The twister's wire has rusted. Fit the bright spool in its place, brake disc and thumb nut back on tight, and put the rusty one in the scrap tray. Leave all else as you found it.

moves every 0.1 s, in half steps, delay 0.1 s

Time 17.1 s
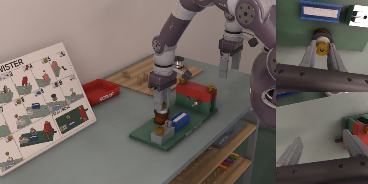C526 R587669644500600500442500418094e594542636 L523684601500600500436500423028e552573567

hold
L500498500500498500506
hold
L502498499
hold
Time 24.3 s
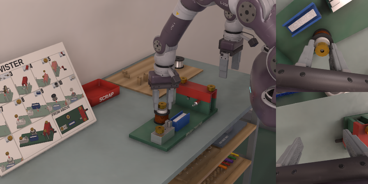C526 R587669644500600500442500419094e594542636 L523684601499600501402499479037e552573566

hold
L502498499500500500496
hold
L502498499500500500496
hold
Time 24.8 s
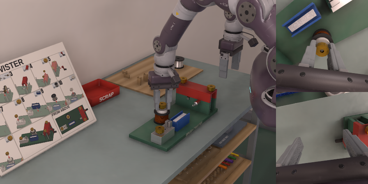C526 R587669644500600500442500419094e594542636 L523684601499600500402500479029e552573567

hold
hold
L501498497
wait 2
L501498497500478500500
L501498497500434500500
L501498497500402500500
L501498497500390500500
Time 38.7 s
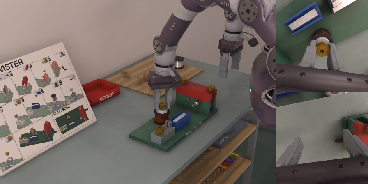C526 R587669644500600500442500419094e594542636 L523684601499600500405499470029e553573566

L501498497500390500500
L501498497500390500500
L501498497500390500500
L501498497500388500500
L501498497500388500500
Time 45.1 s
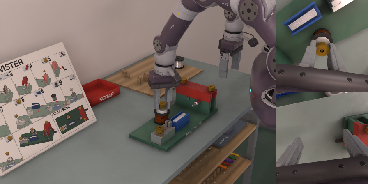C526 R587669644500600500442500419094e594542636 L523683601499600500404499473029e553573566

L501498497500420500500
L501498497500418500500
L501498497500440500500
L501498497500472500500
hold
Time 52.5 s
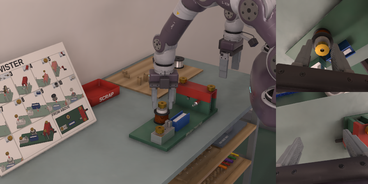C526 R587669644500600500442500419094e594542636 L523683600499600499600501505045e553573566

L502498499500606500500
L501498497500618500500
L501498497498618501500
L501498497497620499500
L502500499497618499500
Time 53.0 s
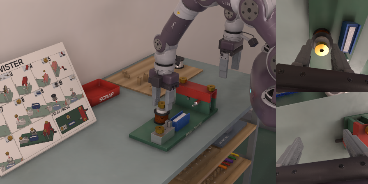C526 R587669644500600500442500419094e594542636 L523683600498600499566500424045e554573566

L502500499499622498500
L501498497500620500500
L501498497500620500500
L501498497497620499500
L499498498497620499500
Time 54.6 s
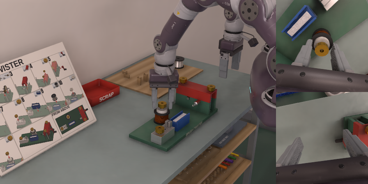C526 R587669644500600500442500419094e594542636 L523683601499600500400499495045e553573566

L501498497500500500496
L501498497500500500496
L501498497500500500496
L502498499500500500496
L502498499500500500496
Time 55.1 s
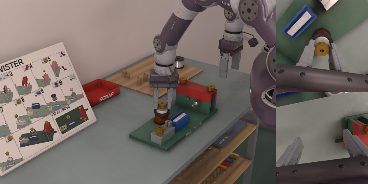C526 R587669644500600500442500419094e594542636 L523683601499600500400499495033e553573566

L503498496500500500496
L501498497501500502496
L501498497501500502496
hold
L501498497500500500500
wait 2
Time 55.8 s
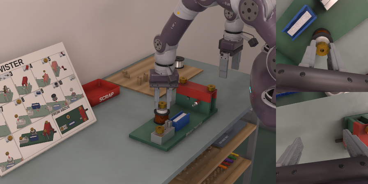C526 R587669644500600500442500419094e594542636 L523683601498600500400498496029e553573566

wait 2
L501498497500478500500
L501498497502434499500
L501498497502402499500
L501498497503390501500
L501498497501390502500
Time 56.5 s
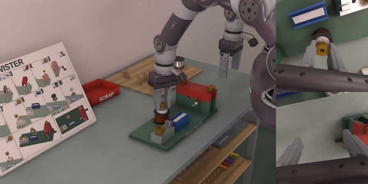C526 R587669644500600500442500419094e594542636 L523683601499600500416499446029e553573566

L501498497502388499500
L501498497502388499500
L501498497503388501500
L503498496503390501500
L503498496503388501500
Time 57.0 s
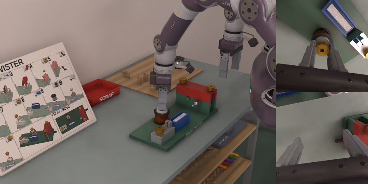C526 R587669644500600500442500419094e594542636 L523683600498600499505499400029e553573566

L503498496503388501500
L501498497503390501500
L501498497502388499500
L501498497503388501500
L502498499501388502500
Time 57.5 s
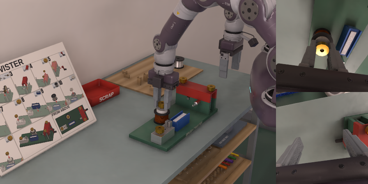C526 R587669644500600500442500419094e594542636 L523683600499600499589500454029e553573566

L502498499501408502500
L502498499501454502500
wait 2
L501496497500500500500
L501494497
hold
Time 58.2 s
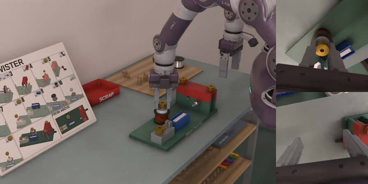C526 R587669645500600500442500419094e594542636 L523683600500600499600500505029e553573566

hold
L501498497500500500516
hold
hold
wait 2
L503498496500518500500
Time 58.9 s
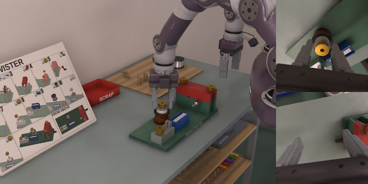C526 R587669644500600500442500419094e594542636 L523683600500600499600500505045e553573566

L504498498500564500500
L502498499500604500500
L500498500500618500500
L501498497498620501500
L501498497498620501500
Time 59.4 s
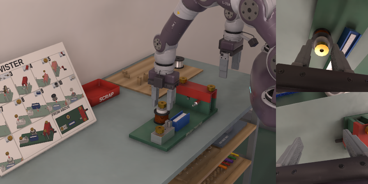C526 R587669644500600500442500419094e594542636 L523683600499600499582500443045e554573566

L502498499499620498500
L500498500499620498500
L499500498498620501500
L501500497498618501500
L501498497497620499500
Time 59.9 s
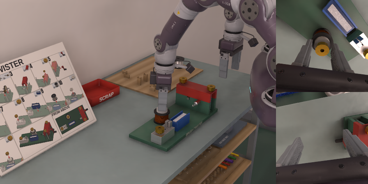C526 R587669644500600500442500419094e594542636 L523683601498600499484499401045e554573566

L501498497499620498500
L502498499500620500500
L502498499498618501500
L501498497498602501500
L501498497500556500500
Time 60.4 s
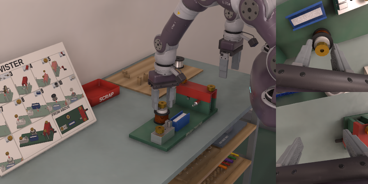C526 R587669644500600500442500419094e594542636 L523683601498600500404498471045e554573566

L501498497500516500500
hold
L502498499
hold
hold
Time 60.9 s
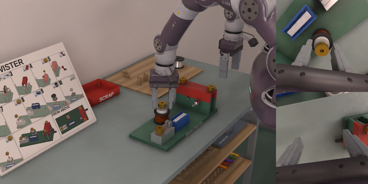C526 R587669644500600500442500419094e594542636 L523683601498600500400498496045e553573566

L501498497500500500496
hold
L501498497500500500496
hold
L502498499500500500496
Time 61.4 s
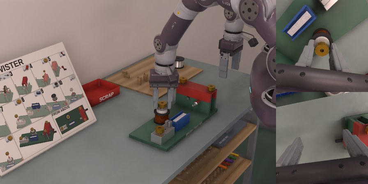C526 R587669644500600500442500419094e594542636 L523683601498600500400498496037e553573566

hold
L503498496500500500496
hold
L503500496500500500496
hold
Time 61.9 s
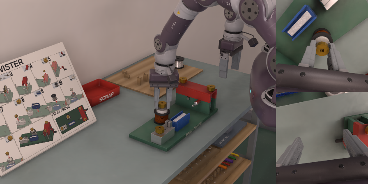C526 R587669645500600500442500419094e594542636 L523683601498600500400498496029e554573566

hold
L501498497
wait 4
L501498497501482502500
L501498497503440501500
L501498497503404501500
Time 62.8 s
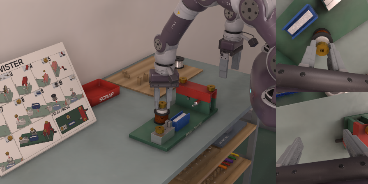C526 R587669645500600500442500419094e594542636 L523683601498600500401498484029e554573566

L501498497500390500500
L501498497500388500500
L501498497503388501500
L501498497503388501500
L501498497503388501500
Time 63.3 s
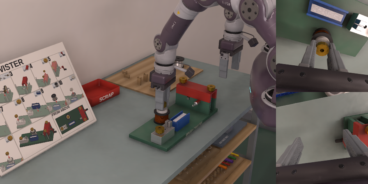C526 R587669644500600500442500419094e594542636 L523683601498600499461499408029e554573566

L501498497503388501500
L501498497503388501500
L501498497503388501500
L501498497503388501500
L501498497503388501500
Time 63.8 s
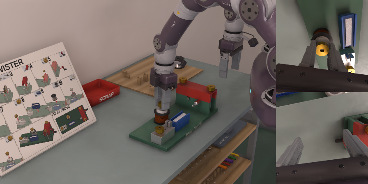C526 R587669645500600500442500419094e594542636 L523683600499600499561500420029e554573566

L501498497503388501500
L502498499501388502500
L502498499501406502500
L502498499501450502500
L502498499501484502500
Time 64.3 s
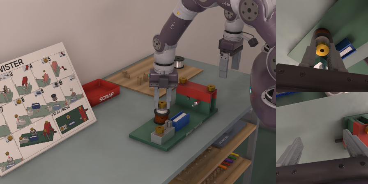C526 R587669644500600500442500419094e594542636 L523683600500600499600500502029e553573566

hold
hold
L501496497500500500500
L501494497
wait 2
L501498497500500500516
hold
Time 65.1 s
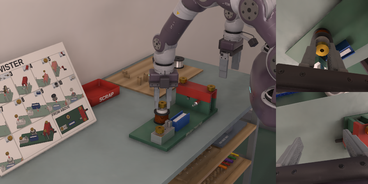C526 R587669645500600500442500419094e594542636 L523683600500600499600500505029e553573566

hold
hold
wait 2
L504498498500526500500
L502498499500574500500
L501498497500608500500
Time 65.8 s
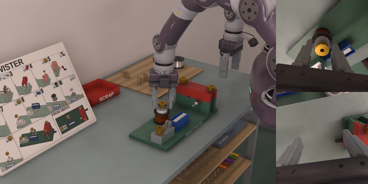C526 R587669644500600500442500419094e594542636 L523683600500600498600500498045e553573566

L501498497500618500500
L501498497498620501500
L502498499498620501500
L502498499497618499500
L501498497497620499500
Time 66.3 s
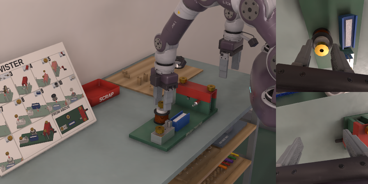C526 R587669644500600500442500419094e594542636 L523683600498600499546500411045e554573566

L499500498499620498500
L499500498499618498500
L502498499500618500500
L502498499500620500500
L502498499498620501500
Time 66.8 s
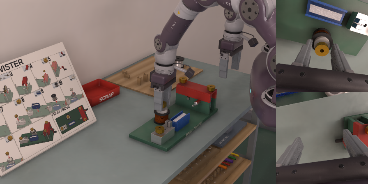C526 R587669644500600500442500419094e594542636 L523683600498600500440499420045e554573566

L501498497498618501500
L501498497500592500500
L499498498500546500500
hold
L502498499
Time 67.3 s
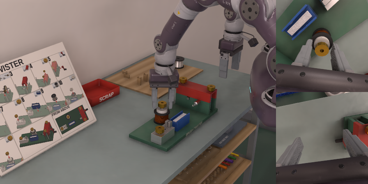C526 R587669644500600500442500419094e594542636 L523683601498600501400498495045e554573565

L504498498
hold
hold
hold
L501498497500500500496
hold
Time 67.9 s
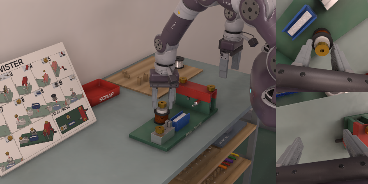C526 R587669644500600500442500419094e594542636 L523683601498600501400498495045e554573565

L501498497500500500496
hold
L502498499500500500496
hold
L501498497500500500496
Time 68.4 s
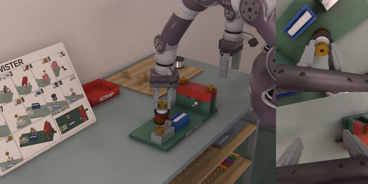C526 R587669644500600500442500419094e594542636 L523683601498600501400498495033e554573565

hold
L501498497500500500496
hold
L502498499500500500496
hold
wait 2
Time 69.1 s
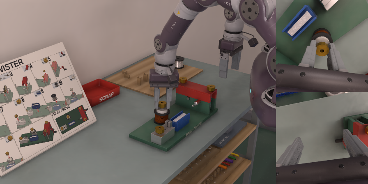C526 R587669644500600500442500419094e594542636 L523683601498600500400498495029e554573565

hold
L502498499501474502500
L501498497503430501500
L501498497503400501500
L501498497501390502500
L501498497500388500500
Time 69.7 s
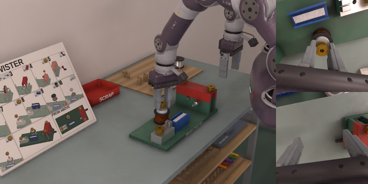C526 R587669645500600500442500419094e594542636 L523683601498600500417498444029e554573565

L501498497503388501500
L501498497503388501500
L501498497503388501500
L501498497503388501500
L501498497503390501500
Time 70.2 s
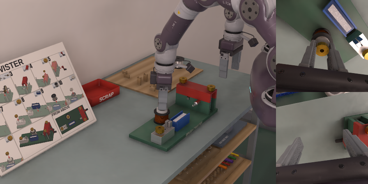C526 R587669645500600500442500419094e594542636 L523683600498600499508499400029e554573566

L501498497503390501500
L501498497503388501500
L501498497503388501500
L501498497503388501500
L502498499503388501500
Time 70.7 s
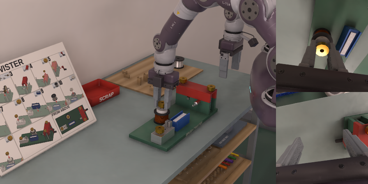C526 R587669645500600500442500419094e594542636 L523683600499600498590500457029e554573566

L502498499501414502500
L502498499501458502500
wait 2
L502496499500500500500
hold
L502494499
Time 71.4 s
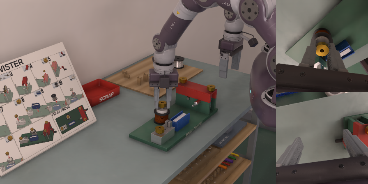C526 R587669644500600500442500419094e594542636 L523683600500600499600500505029e553573566

hold
hold
L501498497500500500516
hold
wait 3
L501498497500522500500
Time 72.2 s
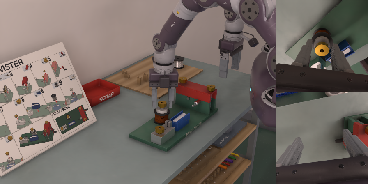C526 R587669645500600500442500419094e594542636 L523682600500600498600500505045e553573566

L504498498500570500500
L504498498500606500500
L501498497500618500500
L498498496498620501500
L499500498497620499500
